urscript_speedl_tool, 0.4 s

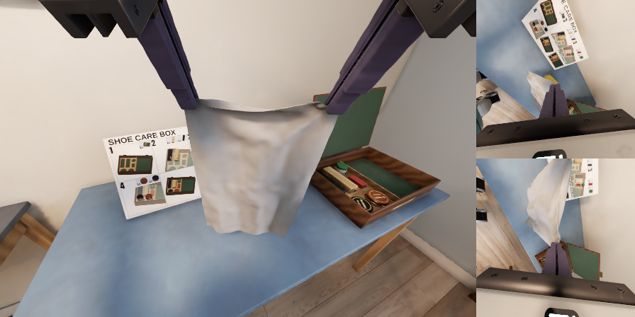R 138 63 225, 5 85 53, 7 -53 85, 2. L -75 62 245, 5 85 53, 8 -53 85, 2. Base. Head 5 35. Camera 526, 0 57 82, 100 0 0

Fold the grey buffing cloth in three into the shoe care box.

speedl(in_tool([0.000, 0.000, 0.000, 0.00, 0.00, 0.00]), a=5) # right
rq_move(254) # right
speedl(in_tool([0.000, 0.000, 0.000, 0.00, 0.00, 0.00]), a=5) # left
rq_move(255) # left
set_base([0.000, 0.000, -0.624])
set_head([0.00, 0.00])
